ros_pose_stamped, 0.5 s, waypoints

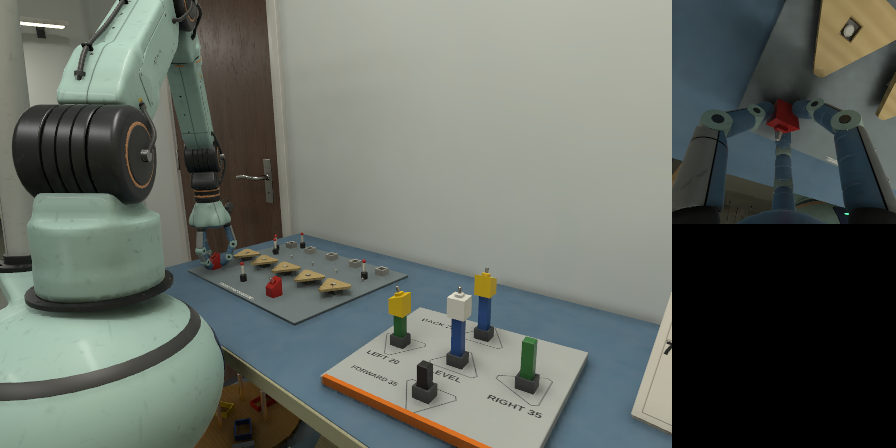R 314 363 26, -1 0 -100, 0 -100 0, 23, tips 0 -20 146, 17 8 147, -17 9 147. Base. Camera -153 -591 348, 66 72 -23, 73 -68 -4
pose: {position: {x: 0.3143, y: 0.3629, z: 0.0258}, orientation: {x: 1.000, y: 0.000, z: -0.003, w: 0.001}}
gripper: {position: 0.0231}
thumb: {thumb_x: 0.0000, thumb_y: -0.0201, thumb_z: 0.1463}
index: {index_x: 0.0174, index_y: 0.0084, index_z: 0.1467}
middle: {middle_x: -0.0171, middle_y: 0.0088, middle_z: 0.1471}
base: {forward: 0.0000, left: 0.0000, turn_left: 0.000}

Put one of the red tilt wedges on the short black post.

pose: {position: {x: 0.3131, y: 0.3427, z: 0.0696}, orientation: {x: 1.000, y: 0.000, z: -0.003, w: 0.001}}
gripper: {position: 0.0085}
thumb: {thumb_x: 0.0000, thumb_y: -0.0127, thumb_z: 0.1430}
index: {index_x: 0.0004, index_y: 0.0025, index_z: 0.1381}
middle: {middle_x: 0.0012, middle_y: 0.0025, middle_z: 0.1382}
base: {forward: -0.0003, left: -0.0003, turn_left: 0.000}
